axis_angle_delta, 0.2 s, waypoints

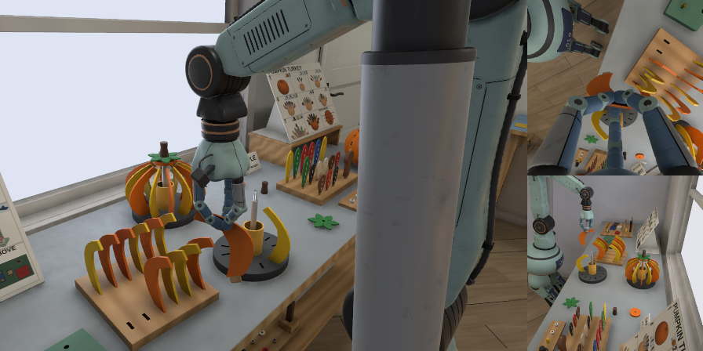R 286 -15 227, -7 -1 -100, 99 -12 -7, 1, tips 0 -8 145, 6 2 145, -10 5 147. Base. Camera -90 413 564, 53 -75 -40, -80 -60 8

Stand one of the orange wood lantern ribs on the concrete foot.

position: -0.1 -4.8 -2.3; rotation: -0.24 -0.24 -0.94 21.3; gripper: 0.1; thumb: 0.0 1.2 -0.6; index: -1.5 -0.5 -0.9; middle: 1.9 -1.3 -1.3
base: 0.0 0.0 0.0
